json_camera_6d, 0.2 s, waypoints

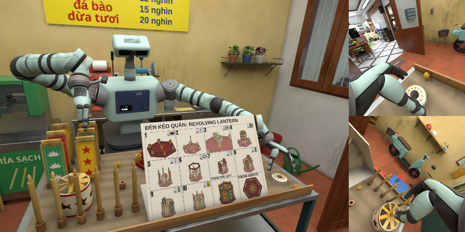R -273 27 632, -4 94 33, 31 32 -90, 21, tips 13 16 104, 13 63 105, 5 36 62. L 422 210 811, -8 98 -18, -100 -6 8, 77, tips 13 5 105, 18 -85 106, 3 -85 105. Base. Camera 510, 3 -94 -33
{"right": {"position": [-0.273, 0.027, 0.632], "rotation": [0.951, -0.063, 0.302, 0.306, 0.322, -0.896], "gripper": 0.021, "thumb": [0.013, 0.016, 0.104], "index": [0.013, 0.063, 0.105], "middle": [0.005, 0.036, 0.062]}, "left": {"position": [0.422, 0.210, 0.811], "rotation": [-0.064, -0.190, -0.980, -0.995, -0.063, 0.077], "gripper": 0.077, "thumb": [0.013, 0.005, 0.105], "index": [0.018, -0.085, 0.106], "middle": [0.003, -0.085, 0.105]}, "base": [0.000, 0.000, 0.000]}

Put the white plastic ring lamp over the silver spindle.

{"right": {"position": [-0.272, 0.028, 0.632], "rotation": [0.948, -0.064, 0.311, 0.314, 0.323, -0.893], "gripper": 0.022, "thumb": [0.013, 0.016, 0.104], "index": [0.012, 0.063, 0.105], "middle": [0.005, 0.036, 0.062]}, "left": {"position": [0.422, 0.212, 0.811], "rotation": [-0.066, -0.194, -0.979, -0.995, -0.061, 0.080], "gripper": 0.077, "thumb": [0.013, 0.006, 0.104], "index": [0.018, -0.085, 0.105], "middle": [0.003, -0.084, 0.105]}, "base": [0.000, 0.000, 0.000]}
